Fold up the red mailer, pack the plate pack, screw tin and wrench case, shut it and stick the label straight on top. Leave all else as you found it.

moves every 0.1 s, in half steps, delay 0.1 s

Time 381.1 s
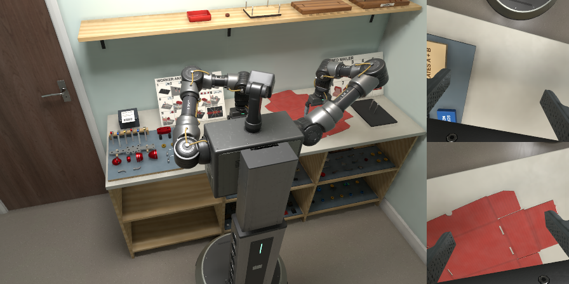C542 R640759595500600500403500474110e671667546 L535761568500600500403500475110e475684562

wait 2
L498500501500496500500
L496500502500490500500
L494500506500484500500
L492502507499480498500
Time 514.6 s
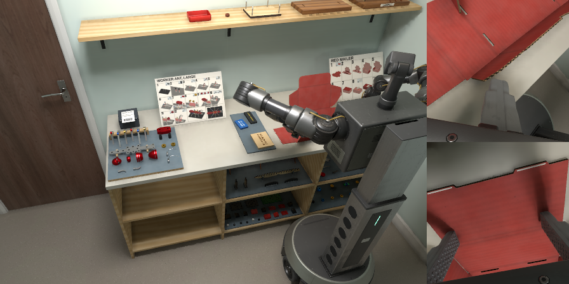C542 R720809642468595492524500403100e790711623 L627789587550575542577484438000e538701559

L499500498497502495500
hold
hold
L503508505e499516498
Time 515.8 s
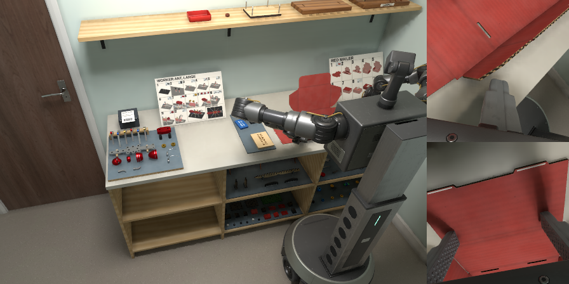C542 R720809642468595492524500403100e790711623 L631801588554574540575480437000e536722556

L507520517
L503508521498500501500
L498500526
L496494530496498500500
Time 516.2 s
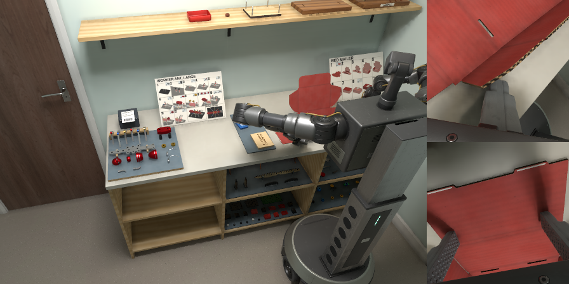C542 R720809642468595492524500403100e790711623 L633805591554574540575479437000e537726557

L497494531494496501500
L494494535492496502500
L495494532491496500500
L495496532491494500500
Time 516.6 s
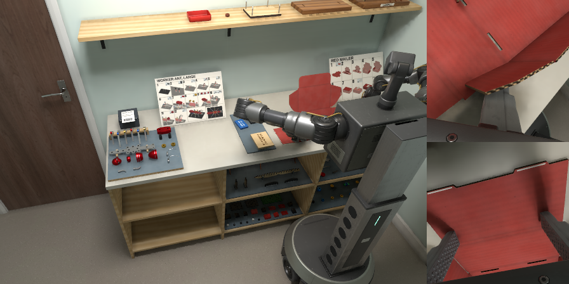C542 R720809642468595492524500403100e790711623 L632804596553576538576477439000e539723560

L497496531490494503500
L500496534490494503500
L506496531488492502500
L507496528488492502500
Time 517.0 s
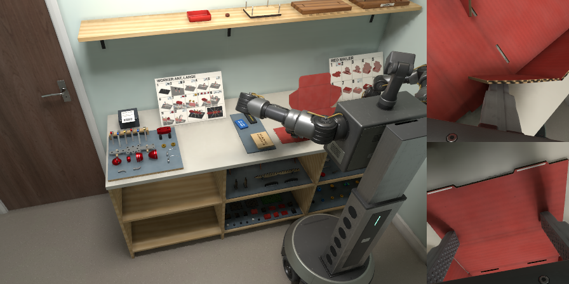C542 R720809642468594492523500403100e790711623 L632803602551579535579474445000e543717567

L511494528489494501500
L516496525489494501500
L520496523488494502500
L521496521486494503500
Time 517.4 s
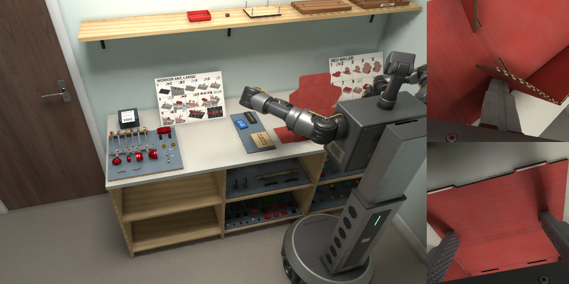C542 R720809642468595492523500403100e790711623 L634801607548582530582470451000e549713573

L524494519486494503500
L525494516486494503500
L526494513488494502500
L526498511487494501500
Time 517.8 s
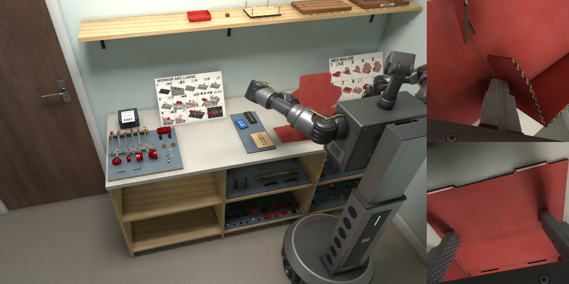C542 R720809642468594492523500403100e790711623 L638800610545586525584467457000e554709579

L527502508485496502500
L529502507483496502500
L531500506486494503500
L529500502488494502500
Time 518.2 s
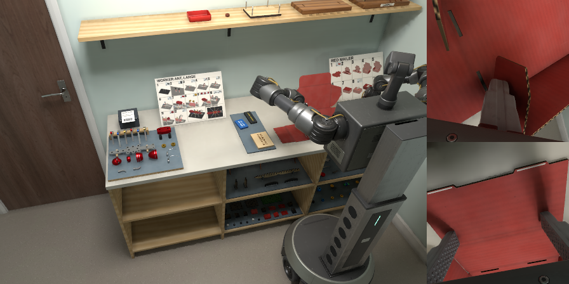C542 R720809642468595492523500403100e790711623 L644799611543589516587464465000e564707586

L524500503488496502500
L519502501489498501500
L514504501494498501500
hold
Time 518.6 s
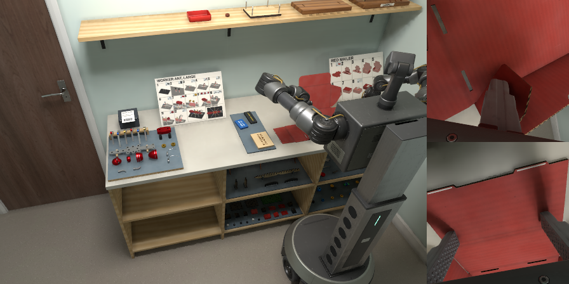C542 R720809642468594492523500403100e790711623 L648799611542590511588463470000e568706588

hold
hold
hold
hold
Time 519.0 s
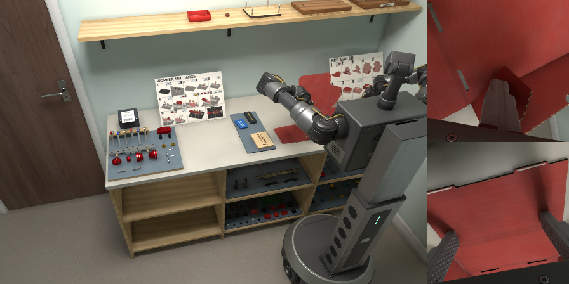C542 R720809642468594492523500403100e790711623 L649799610541590511588463470000e569706589

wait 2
L493504504502502499500
L482504505508504498500
L469502501514504497500e464500476
L461502499519506497514
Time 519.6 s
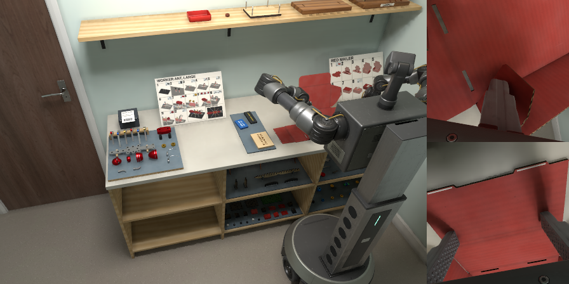C542 R720809642468594492523500403100e790711623 L646800610543589515587464467000e564706586

L457500496518504499507
L454498496512500500509
L451496498507496501500
L452494499504492503511
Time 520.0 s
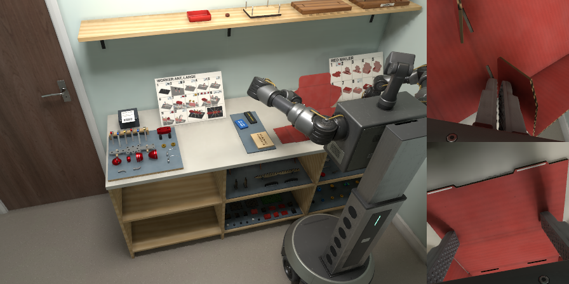C542 R720809642468594492523500403100e790712623 L637799609543587522586467462008e557707580

L455494502497488504500
L461496503493486504500
L478498505493490504500
L493500504
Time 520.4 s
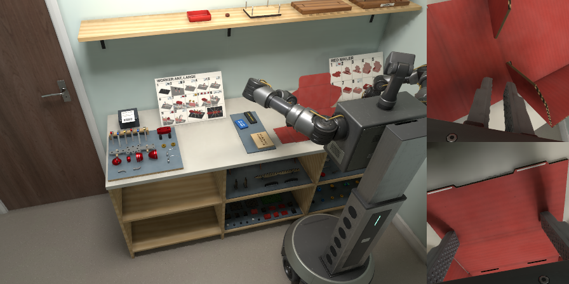C542 R720809642468595492523500403100e790712623 L628797609539589525590468471016e550705574

L500502504
hold
R502526499500500500503 L497502504498498501510
R502516499500500500503 L483500507492490502500
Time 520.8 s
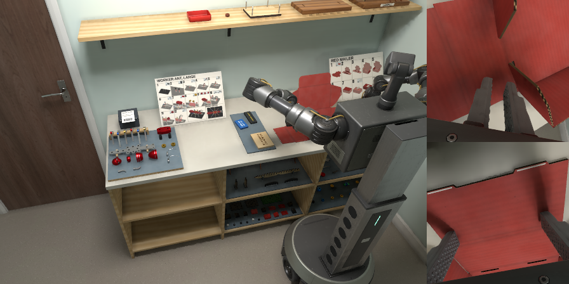C542 R720809642468594492523500403100e790712623 L628797609539589524590469471016e550704575

R498506496500500500494 L466500509485482506522
R489494492499500503500 L460500511482476508500e506472503
R474486489498500505492 L462500510482476510515
R457482487499500507500 L465500508482478512500
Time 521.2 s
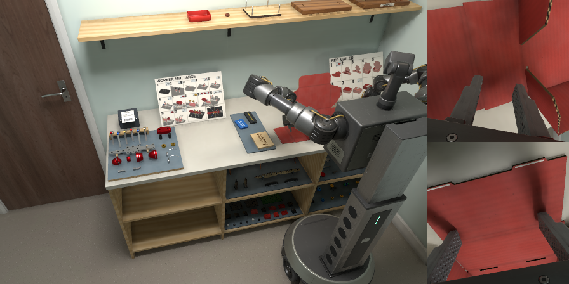C542 R719809641467594492523500403088e790711623 L621797611532593520595470487045e551701575

R445484483499500510493 L468502504482478512520
R437488480497500511500 L471504505483476514500
R435490481496498514492e475506516 L473508506484478516523
R431494483496498514500 L481512506484480516500
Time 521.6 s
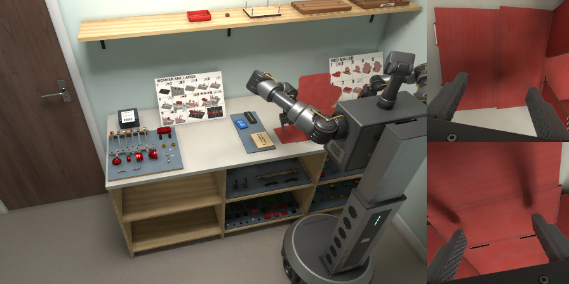C542 R707805638461591490523500403073e787712625 L615798612520597512598479506078e555697578

R433498482498500513493 L482518505485482515519
R432500480498500513500 L486524503488484516500
R432502480498498513494 L489526504489486513507
R433506482498498513500 L495530503491490509500
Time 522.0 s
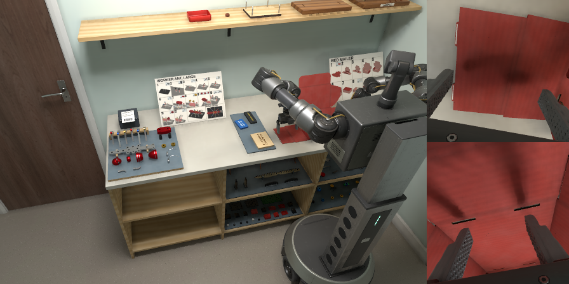C542 R693805634453587488524500403059e781715628 L611802613509600504597491520110e562697583

R430510481497500511496e464524513 L497532504495494507500
R439510485497500511500 L498530501
R448512488498500508500 L499524498e508514507
R465514490 L500512500500500500500
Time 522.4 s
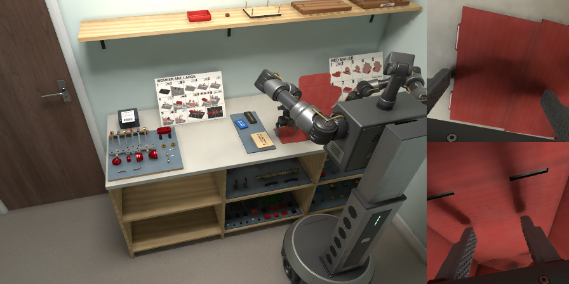C542 R679807631446583486525500403055e773720630 L611808613504600501597496524110e566701587

R479518491
hold
hold
R499506498
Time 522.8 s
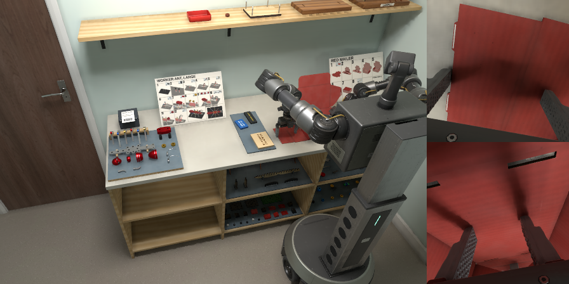C542 R675809630445582486525500403055e769723631 L611809613504600501597496524110e567702587

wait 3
L499500498
L498498496
L498498496
hold
hold
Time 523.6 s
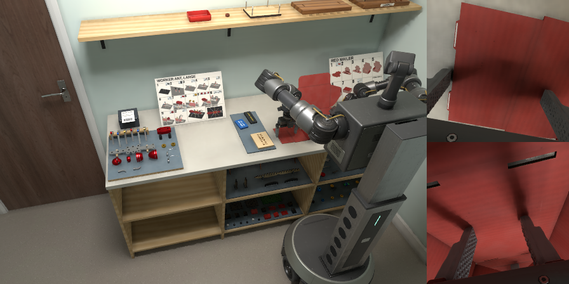C542 R675809630445582486525500403055e769723631 L611809613504600501597496524110e566701587

hold
R499512498
R499518498
R499522498
R499526498
R499528498
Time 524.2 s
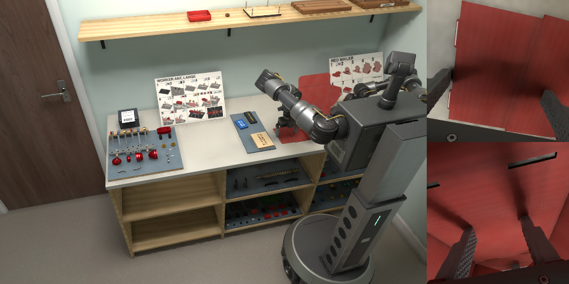C542 R675809630445582486525500403055e769723631 L611808612504600501597496524110e566701587

R499530498
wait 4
R499532498
hold
hold
hold
L497504504
hold
L497506504
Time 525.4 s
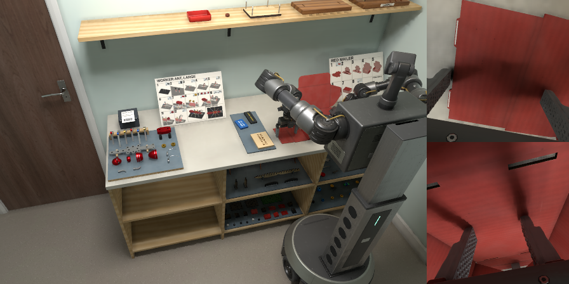C542 R675809630444582486525500403055e769724631 L611808612504600501597496524110e566701587

L498506505
hold
L498504505
L497504504
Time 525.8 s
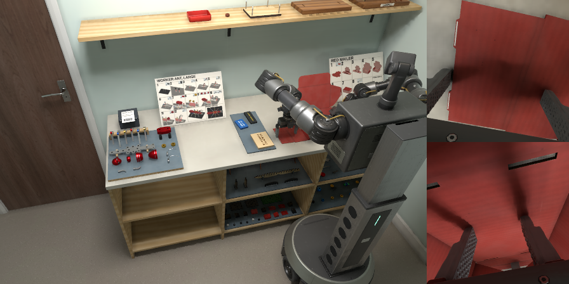C542 R675809630444582486525500403055e769724631 L611809613504600501597496524110e566702587

hold
L497504504
Le494516497
L497506504
hold
